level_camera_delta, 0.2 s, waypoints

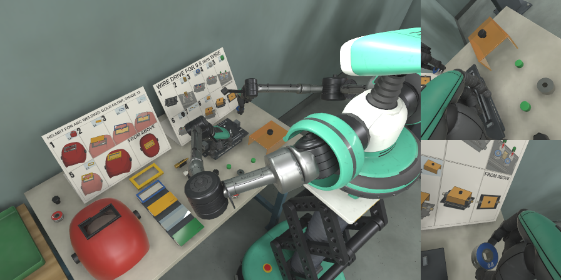R 137 931 1065, -1 100 0, -4 -1 100, 22, tips 15 20 124, 15 70 125, 6 44 64, -10 41 58, -22 41 52. L 40 928 806, -1 100 2, -78 0 -63, 46, tips 15 -5 124, 15 -89 126, 7 -43 75, -10 -40 66, -21 -39 59. Base. Camera 1032, 0 73 68, 100 0 0

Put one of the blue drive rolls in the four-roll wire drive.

R474489440499502500485t501515497i502484496m500501499r499500499l500500499 L496514437499505499499i500500500m500500500r500500500l500500500 B500500500
